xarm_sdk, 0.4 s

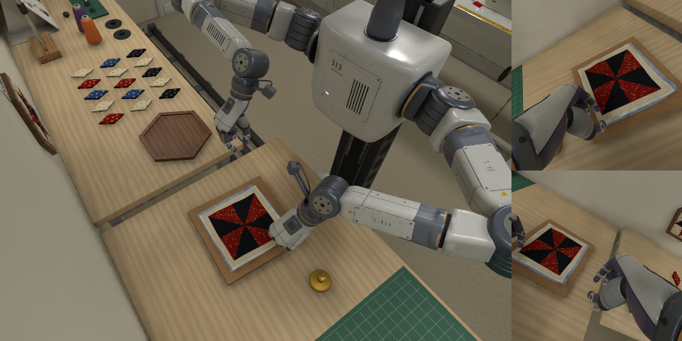R 403 -127 133, -9 24 -97, 98 -13 -12, 10, tips 15 28 124, 15 64 125, 6 43 74, -10 40 66, -21 39 60. L 457 114 46, -28 -20 -94, -96 16 24, 10, tips 15 -29 124, 15 -65 125, 6 -43 74, -10 -41 65, -21 -39 59. Base. Camera 776 359 859, -39 -44 -81, -75 67 0
right.set_servo_cartesian([402.7, -126.8, 133.3, -172.8, -12.9, 81.1])
right.set_gripper_position(90)
right.move_thumb(14.7, 28.4, 124.0)
right.move_index(15.5, 64.0, 124.9)
right.move_middle(6.1, 43.3, 74.2)
right.move_ring(-9.7, 40.2, 65.7)
right.move_little(-21.0, 39.2, 59.7)
left.set_servo_cartesian([456.8, 113.9, 45.6, 165.4, -13.8, -96.1])
left.set_gripper_position(92)
left.move_thumb(14.9, -28.6, 124.0)
left.move_index(15.3, -64.5, 125.5)
left.move_middle(6.5, -43.5, 74.5)
left.move_ring(-9.7, -40.7, 65.5)
left.move_little(-21.3, -38.9, 59.2)
base.move(0.0, 0.0, 0.0)

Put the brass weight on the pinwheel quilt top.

right.set_servo_cartesian([406.8, -147.5, 146.8, -172.8, -12.9, 81.1])
right.set_gripper_position(92)
right.move_thumb(14.7, 29.1, 124.2)
right.move_index(15.1, 65.2, 125.3)
right.move_middle(6.0, 43.2, 74.2)
right.move_little(-20.7, 39.2, 59.8)
left.set_servo_cartesian([457.7, 115.2, 35.3, 165.4, -13.8, -96.1])
left.set_gripper_position(91)
left.move_thumb(14.8, -28.8, 124.1)
left.move_index(15.2, -64.4, 125.5)
left.move_middle(6.4, -43.4, 74.5)
left.move_ring(-9.7, -40.8, 65.6)
left.move_little(-21.4, -38.8, 59.1)
